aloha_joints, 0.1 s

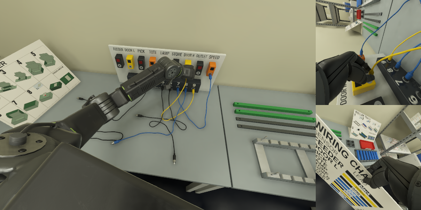R joints 42 113 -44 66 108 -72 -7, 288 -727 1273, -16 11 -98, 83 -52 -19, 0, tips 12 33 104, 18 43 105, 3 43 104, -11 41 102, -23 41 92. L joints 44 22 -43 78 43 -45 -57, 676 101 1028, 66 18 -73, -26 97 0, 2, tips 12 -28 105, 13 -50 106, 6 -37 55, -8 -35 48, -18 -35 44. Torso joints 873. Base. Head 23 54. Camera 120 25 1533, 53 23 -81, 39 -92 0
[0.760, 0.391, -0.744, 1.361, 0.749, -0.790, -0.998, 0.03, 0.012, -0.028, 0.105, 0.013, -0.050, 0.106, 0.006, -0.037, 0.055, -0.008, -0.035, 0.048, -0.018, -0.035, 0.044, 0.735, 1.968, -0.761, 1.149, 1.893, -1.250, -0.122, 0.00, 0.012, 0.033, 0.104, 0.018, 0.043, 0.105, 0.003, 0.043, 0.104, -0.011, 0.041, 0.102, -0.023, 0.041, 0.092, 0.873, 0.000, 0.000, 0.000, 0.400, 0.951]

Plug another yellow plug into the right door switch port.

[0.774, 0.385, -0.745, 1.332, 0.766, -0.781, -1.019, 0.00, 0.013, -0.037, 0.103, 0.014, -0.042, 0.104, 0.006, -0.037, 0.055, -0.008, -0.035, 0.048, -0.017, -0.035, 0.044, 0.733, 1.968, -0.758, 1.149, 1.892, -1.252, -0.121, 0.00, 0.013, 0.063, 0.088, 0.015, 0.022, 0.093, 0.004, 0.037, 0.101, -0.010, 0.037, 0.100, -0.023, 0.041, 0.092, 0.873, 0.000, 0.000, 0.000, 0.400, 0.951]
